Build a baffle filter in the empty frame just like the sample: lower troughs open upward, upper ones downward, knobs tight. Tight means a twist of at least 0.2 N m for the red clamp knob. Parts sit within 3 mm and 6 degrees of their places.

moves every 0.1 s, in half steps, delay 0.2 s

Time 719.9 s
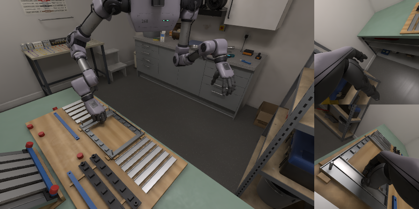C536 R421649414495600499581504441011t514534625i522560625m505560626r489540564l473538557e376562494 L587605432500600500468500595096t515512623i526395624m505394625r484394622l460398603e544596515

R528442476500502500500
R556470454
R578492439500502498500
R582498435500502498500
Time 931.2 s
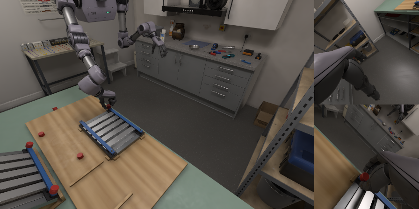C536 R428641437501600499548500588032t515523624i523570626m505570625r489540566l473538559e390559480 L504605570500600500425500566096t515512623i526395624m505394625r484394622l460398603e425596620

R502500500500504500500t500503500i500496500m500497500
R500502500500508500500t500505500i499494500m500495500
R498502500500520500500t500505500i499494500m500495500
R500500498500542500500t500505500i499494500m500495500
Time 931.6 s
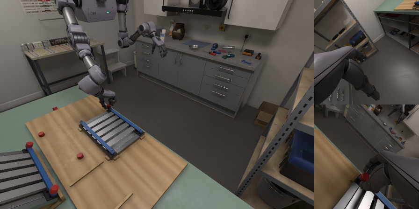C536 R428641438500600499549501587028t515525624i522568626m505569625r489540566l473538559e388561481 L504605570500600500425500566096t515512623i526395624m505394625r484394622l460398603e425596620

R498500502500558498500t499500500i500499500m500495500
R498500502500566498500t500501500i500497499m500499500
R500502500500582498500t501507499i500495499m500498499r500500499
R500502500500602498500t501512497i499493498m500495498r500500497l500500497
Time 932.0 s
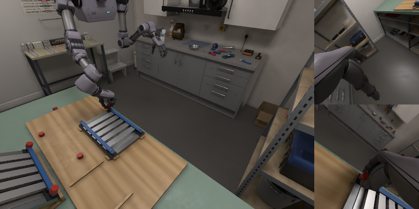C536 R427641438500600499575501566021t515527625i522564626m505564626r489540566l473538559e373575488 L504605570500600500425500566096t515512623i526395624m505394625r484394622l460398603e425596621

R500500502500610498500t501515495i499491497m500494497
R502500502500612498500t502514496r500500497
R502500502498614498500m500493497r500500497l500500498
R502500500498614498500l500500498
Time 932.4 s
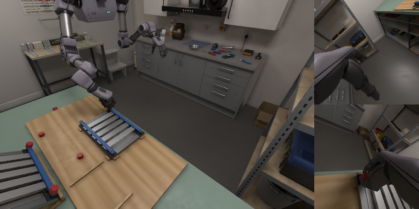C536 R427641438499600500600501498018t514530624i522563625m505564625r489540563l473538557e357587504 L504605570500600500425500566096t515512623i526395624m505394625r484394622l460398603e425596621

R502500500498612498500r500500497l500500498
R502500500498614500500l500501498
R502500500498610500500r500501497l500501498
R502500502498612502500
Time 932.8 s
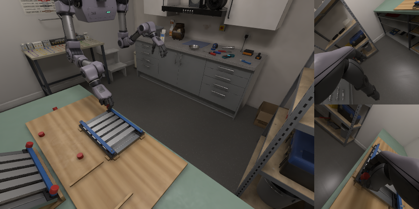C536 R428641438500600501565500424018t514530624i522563625m505564625r489540559l473538554e363593521 L504605570500600500425500566096t515512623i526395624m505394625r484394622l460398603e425596620

R502500500498614502500t502512496r500501498l500501498
R502500500498614502500
R502500500500612502500
R502500500500612502500r500502499l500501499
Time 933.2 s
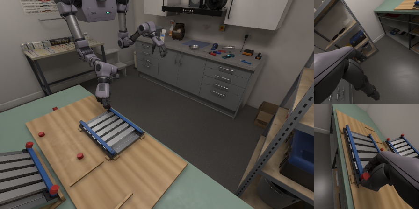C536 R428641438501600500487500401018t515530624i522563625m505564625r488541557l472539552e380590524 L504605570500600500425500566096t515512623i526395624m505394625r484394622l460398603e425596620

R502500500500612502500
R502498502502610502500
R502498502502586502500
R502498502502564502500
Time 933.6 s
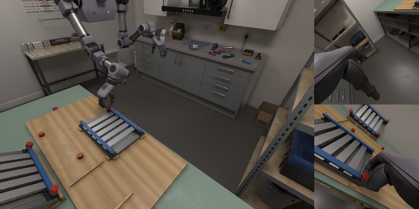C536 R428642437501600499418501443018t515530624i522563625m505563625r488543556l472540551e397578511 L503605570500600500425500566096t515512623i526395624m505394625r484394622l460398603e425596620

R502498502502552500500
R502500500502548500500
R502498502502534500500
R502498502502516500500
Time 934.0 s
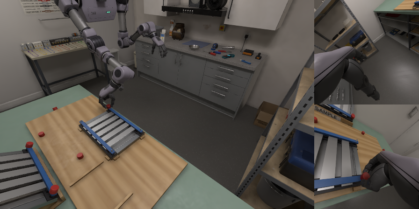C536 R428642437501600499401501488018t515530624i522563625m505563625r488543556l472540551e407563499 L503605570500600500425500566096t515512623i526395624m505394625r484394622l460398603e425596620

hold
R502498502
hold
hold
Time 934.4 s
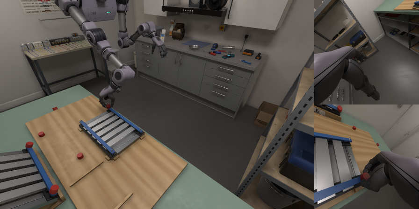C536 R428641437500600500400500500018t515530624i522563625m505563625r488543556l472540551e410557496 L503605570500600500425500566096t515512623i526395624m505394625r484394622l460398603e425596620

Rm500495498
R502500502500498500500t501506499i500496499m500498499
R502500502500494500500t500499500i500501500m500499500
R502500502500488500500m500501500
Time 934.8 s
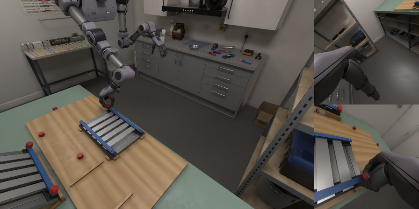C536 R428641437500600500400500500018t515530624i522563625m505563625r488543556l472540551e410558496 L503605570500600500425500566096t515512623i526395624m505394625r484394622l460398603e425596620

R502500502500480500500t500499500
R502502500500456500500t500499500i500500499m500501500
R502502500500430500500t500498500i500501500m500501500
R500500502498414500500t500496500i500503500m500504500
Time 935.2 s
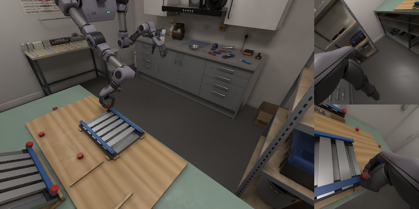C536 R428641437500600500401500487022t515528624i522566626m505565625r488543556l472540551e405568503 L504605570500600500425500566096t515512623i526395624m505394625r484394622l460398603e425596620

R500500502498402500500i500503500m500504499
R500502502498394500500
R498502502498390500500i500502500m500501500r500498504l500499503
R498500500498388500500i500501500r500499505l501498505
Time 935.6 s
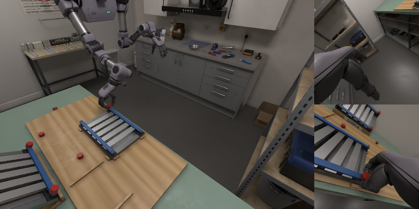C536 R428642438501600500431501428029t515525624i522569625m505569625r488543556l472540551e389585519 L504605570500600500425500566096t515512623i526395624m505394625r484394622l460398603e425596621

R498500500498386500500t500499500r500499505l501498506
R498500498498390500500r500499505l500499505
R498500498498388500500r500499505
R498498498500386498500r500499504l500500502
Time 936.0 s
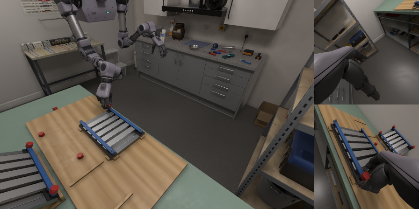C536 R428642438500600500497500400031t515524624i523570625m505570625r488542560l473538556e376591525 L504605570500600500425500566096t515512623i526395624m505394625r484394622l460398603e425596621

R498498498502388498500
R498498498500386498500
R500498498500390498500
R500500498502388498500
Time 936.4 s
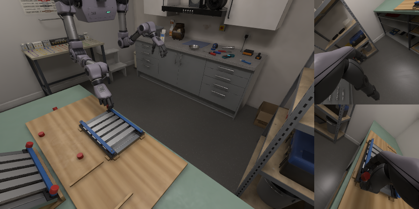C536 R428642438499600499579501438031t515524624i523570625m505570625r489540566l473538559e358592514 L503605570500600500425500566096t515512623i526395624m505394625r484394622l460398603e425596621

R500498494504388498500
R498496494502388500500
R500498496502388500500
R500498498504400500500
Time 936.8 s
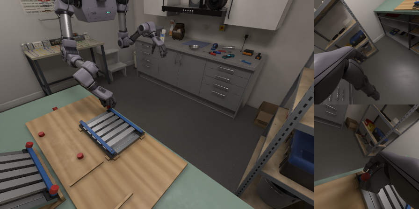C536 R427642438499600499598501518031t515524624i523570625m505570625r489540566l473538559e363582496 L503605570500600500425500566096t515512623i526395624m505394625r484394622l460398603e425596620

R502496498504426500500
R500496498502446500500
R500498500500456502500
R500498500500460502500
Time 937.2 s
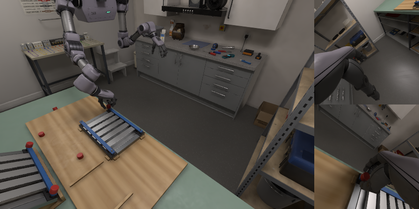C536 R428642437501600499567500574031t515524624i523570625m505570625r489540566l473538559e380569484 L504605570500600500425500566096t515512623i526395624m505394625r484394622l460398603e425596620

R502498502502476502500
hold
hold
R498500500500500500500
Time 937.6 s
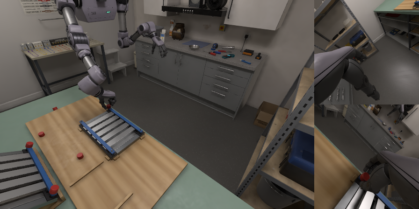C536 R428641437501600500548500588031t515524624i523570625m505570625r489540566l473538559e391557479 L504605570500600500425500566096t515512623i526395624m505394625r484394622l460398603e425596620

hold
hold
R502500498500506500500t500501500i500498500m500499500
R504500498500514500500t500504500i500495500m500496500
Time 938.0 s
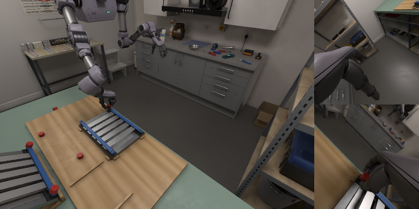C536 R427642437500600500548500588031t515524624i523570625m505570625r489540566l473538559e390557479 L504605570500600500425500566096t515512623i526395624m505394625r484394622l460398603e425596620

R500500498500532500500i500495500m500496500
R498502500500548500500t500503500i499495500m500496500
R498502502500554500500t500503500i500499500m500496500
R500500500500560498500t500503500m500496500
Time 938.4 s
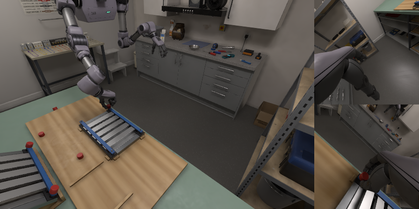C536 R428641437500600500558500581025t515527624i522566626m505566625r489540566l473538559e385565482 L504605570500600500425500566096t515512623i526395624m505394625r484394622l460398603e425596620

R498500500500580498500t500498500m500495500
R498502502500600498500t500499500i500498499m500501500
R498502502500608498500t501511497i499492498m500496498r500500499l500500499
R498502502500610498500t502524493i499487496m500490495r500500497l500500497
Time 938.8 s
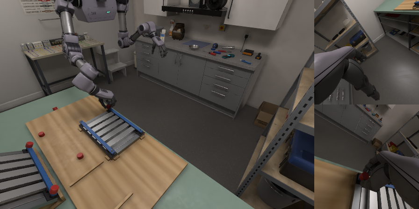C536 R428641437499600500590501544022t515528624i522566626m505563626r489540566l473538559e368579491 L504605570500600500425500566096t515512623i526395624m505394625r484394622l460398603e425596621

R500500500498612498500t504530489i499484495m500485493
R500500500498614498500t504528489r500500497l500500498
R500500500498614500500i499484494m500485493r500500497l500500498
R500500500498612500500l500500498
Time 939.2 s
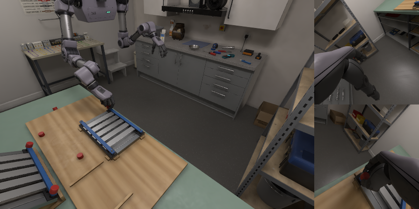C536 R427642438500600501589500455017t514531624i522564625m505563625r489540563l473538557e358591513 L504605570500600500425500566096t515512623i526395624m505394625r484394622l460398603e425596620

R500500502498610502500r500500497l500500498
R500500502498612502500
R502500502498614502500r500501497l500501498
R502500502500612502500
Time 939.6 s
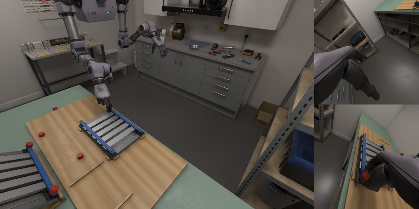C536 R428642438501600501527500404017t515532624i522564625m505563625r489540559l473538554e371593525 L504605570500600500425500566096t515512623i526395624m505394625r484394622l460398603e425596620

R502500502500612502500
R502500502500612502500r500501499l500501498
R502500502502612502500
R502500502502608502500
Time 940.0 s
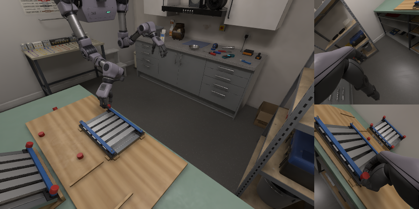C536 R428642438502600499445500416017t515532624i522564625m505563625r488541557l473539552e389585519 L504605570500600500425500566096t515512623i526395624m505394625r484394622l460398603e425596620

R502498502502590502500
R502498502502564502500
R502500502502554500500
R502500502502546500500
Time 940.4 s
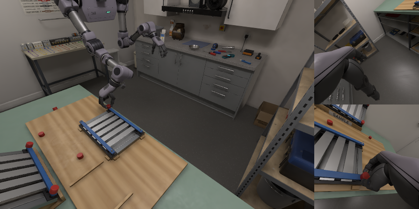C536 R428642437501600499406500467017t515531624i522564625m505563625r488542556l472540551e401574507 L504605570500600500425500566096t515512623i526395624m505394625r484394622l460398603e425596620

R500498504502528500500
hold
hold
hold
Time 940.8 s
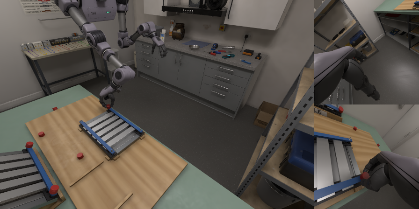C536 R428642437500600499400500499017t515531624i522564625m505562625r488542556l472540551e409560497 L504605570500600500425500566096t515512623i526395624m505394625r484394622l460398603e425596620

R502500500502496500500t502521492i499488496m500490496r500501499
R502500498502494500500t500507498i500496499m500496499r500501500
R502500498500492500500t500499500i500501500m500501500r500499500
R502500498500490500500r500499501
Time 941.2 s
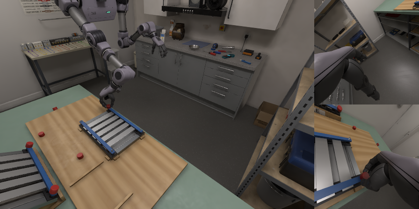C536 R428642437500600499400500499017t516531624i522564625m505562625r488543556l472540551e409559497 L504605570500600500425500566096t515512623i526395624m505394625r484394622l460398603e425596620

R502500500500486500500i500501500
R500500500500474500500t500499500m500500499
R502502500500446500500t500497500i500502500m500502500
R502500500498418500500t500493500i500505500m500506500r500499502l500499502
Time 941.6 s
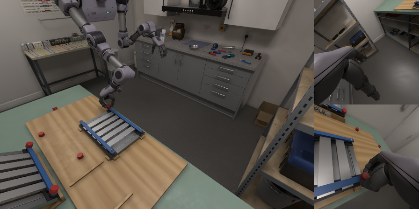C536 R428642437500600500401500489021t516529624i522566625m505564625r488542557l472540551e406566501 L504605570500600500425500566096t515512623i526395624m505394625r484394622l460398603e425596620

R500500502498400500500t500495500i501505500m500506500r500499505l500499504
R498502502500394500500i500503500r500498506l500499505
R498500500498390500500i500499500m500501500r500499506l500499505
R498500500498388500500m500499500l500499504
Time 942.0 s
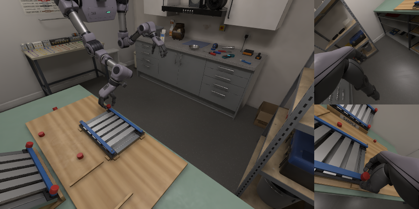C536 R428642438500600500426501433032t515523624i523571625m505570625r489541560l473539554e391584517 L504605570500600500425500566096t515512623i526395624m505394625r484394622l460398603e425596621

R498500502498390500500i500499500r500500502l500499503
R498500500498388500500r500500501l500500502
R498500500498388498500r500500501
R498500500500386498500
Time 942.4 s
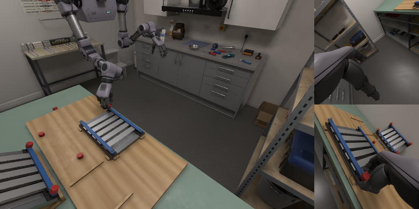C536 R428642438500600500490500401032t515523624i523570625m505570625r489540565l473537559e378591525 L504605570500600500425500566096t515512623i526395624m505394625r484394622l460398603e425596621

R498500498500386498500
R500500498500390498500
R500498498502388498500
R498498498502390500500
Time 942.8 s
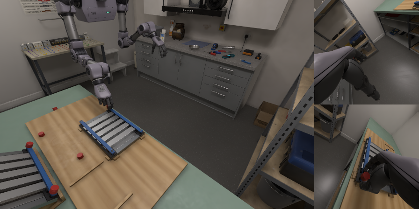C536 R428642438499600499567500426032t515523624i523570625m505570625r489540566l473538560e362593519 L503605570500600500425500566096t515512623i526395624m505394625r484394622l460398603e425596621

R498498496502388500500
R500498498502390498500
R500498496502388498500
R500498496502388500500
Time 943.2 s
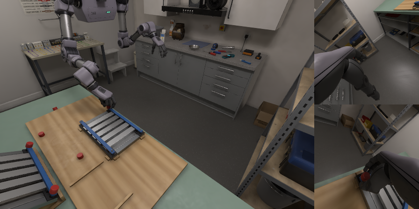C536 R427642438499600498599501510032t515523624i523570625m505570625r489540566l473538560e361584498 L503605570500600500425500566096t515512623i526395624m505394625r484394622l460398603e425596620

R502496498504408500500
R502496500504428502500
R500498500502444502500
R500496502502466502500
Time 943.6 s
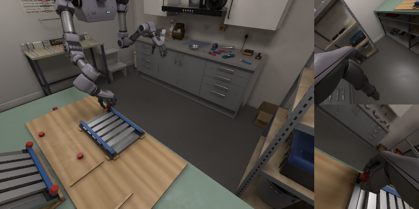C536 R427642437501600499566500575032t515523624i523570625m505570625r489540566l473538560e381568484 L504605570500600500425500566096t515512623i526395624m505394625r484394622l460398603e425596620

hold
R498500502500498502500
hold
hold
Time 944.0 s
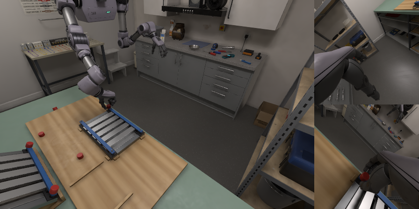C536 R427642437500600500550500587032t515523624i523570625m505570625r489540566l473538560e389560480 L504605570500600500425500566096t515512623i526395624m505394625r484394622l460398603e425596620

hold
hold
R502500500500506500500t500502500i500497500m500498500
R504500498500514500500t500504500i500495500m500496500
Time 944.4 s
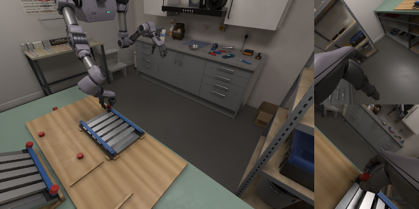C536 R427642437500600499550501587032t515523624i523570625m505570625r489540566l473538560e389560480 L504605570500600500425500566096t515512623i526395624m505394625r484394622l460398603e425596620

R500502498500532500500
R500500498500550500500t499503500i500495500m500496500
R496502502500558498500t499503501i500499500m500496501
R498502502500570498500t500503501m500496501
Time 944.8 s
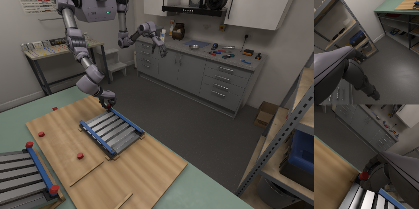C536 R428642437499600499568501573024t515527624i522566626m505566625r489540566l473538560e380570485 L504605570500600500425500566096t515512623i526395624m505394625r484394622l460398603e425596621

R500500500500590498500t500504500m500495500
R500500500500598498500t500502499i500498499m500498499
R498500504500592498500t501512497i499494499m500495498r500500499l500500499
R500500504500570496500t503523492i499488496m500490495r500500497l500500497
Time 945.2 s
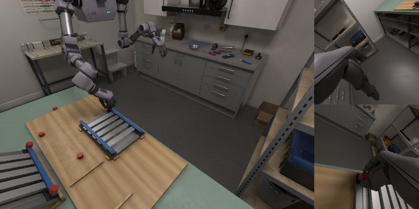C536 R428642437499600500598501520020t514529625i522566625m505562626r489540566l473538560e362583496 L504605570500600500425500566096t515512623i526395624m505394625r484394622l460398603e425596621

R500500502500536496500t505532487i499484495m500485493
Rr500500497l500500498
R502500500500502500500t507530488m500485493r500500497l500500498
Ri499484494l500500498
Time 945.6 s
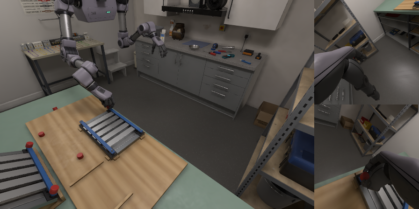C536 R427642437501600500599499489017t512531624i522564625m505562625r489540563l473538557e357587503 L503605570500600500425500566096t515512623i526395624m505394625r484394622l460398603e425596620

Rr500500497l500500498
R502500504500502500500
R502500506500510500500r500501497l500501498
R502500506500520500500
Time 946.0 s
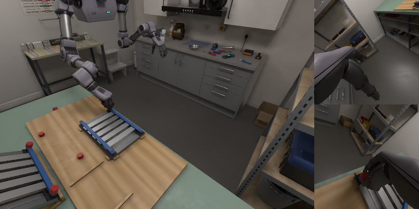C536 R427642437500600500599500488017t513531624i522564625m505561625r489540559l473538554e357587503 L503605570500600500425500566096t515512623i526395624m505394625r484394622l460398603e425596620

R502500506500534500500
R502500506500550500500t508530487r500501499l500501498
R502500506500570500500
R502500508500588500500
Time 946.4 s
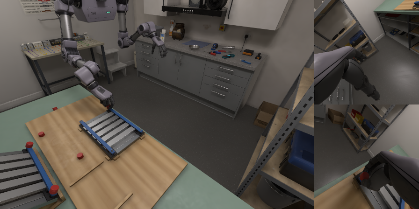C536 R427642437500600499593500464017t513531624i522564625m505561625r488541557l473539552e356590509 L503605570500600500425500566096t515512623i526395624m505394625r484394622l460398603e425596620

R502500508500592498500r500501499l500501499
R504500508500582498500
R506500506500550500500
R506500504500522500500t505528488i498482494
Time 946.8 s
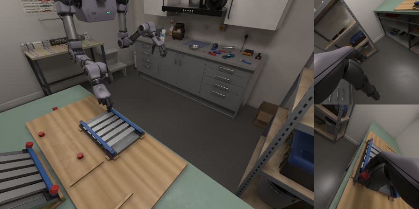C536 R427642438500600499553499415016t515532624i522566625m505562625r488543556l472540551e363593522 L503605570500600500425500566096t515512623i526395624m505394625r484394622l460398603e425596620

R506500504500508500500
hold
hold
R504500504502526500500
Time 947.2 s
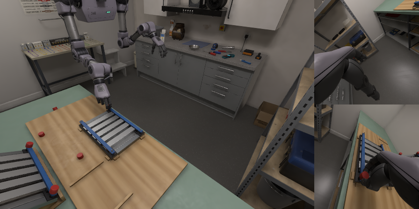C536 R427642438500600499544499410016t515532624i522565625m505561625r488543556l472540550e365593523 L503605570500600500425500566096t515512623i526395624m505394625r484394622l460398603e425596620

R506500504502556498500
R506500506500576498500
R506500504500588500500
R506500504500592500500
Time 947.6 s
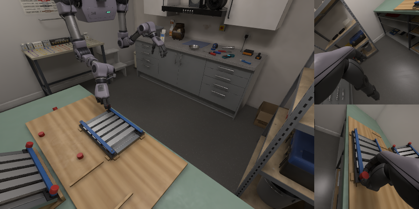C536 R427642438501600500519500402016t515532624i522566625m505561625r488543556l472540550e369593525 L503605570500600500425500566096t515512623i526395624m505394625r484394622l460398603e425596620

R506500504500588500500
R506498502500562500500
R504498502500532500500
hold
